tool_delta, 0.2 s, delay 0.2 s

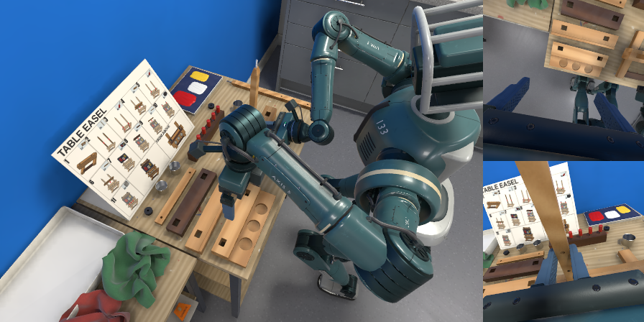R 48 743 640, -87 34 36, 38 0 92, 22. L 7 603 341, 0 100 0, 39 0 92, 110. Base. Camera 921, 1 82 57, 100 -1 0

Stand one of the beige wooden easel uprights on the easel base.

R490502502500500499478 L500500500 B500500500
